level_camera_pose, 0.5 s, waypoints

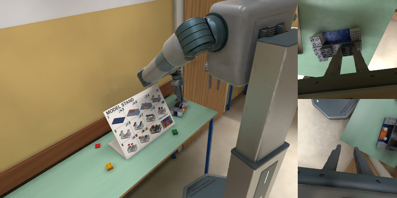R 380 645 1152, 0 100 0, -90 0 44, 39. L 169 769 1237, 13 99 -6, 43 0 90, 30. Base. Camera 853, -4 52 85, 100 8 0
R595661538500600500410500544039 L542692559513599494543500590030 B500500500

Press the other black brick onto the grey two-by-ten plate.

L542695559513599494543500590000
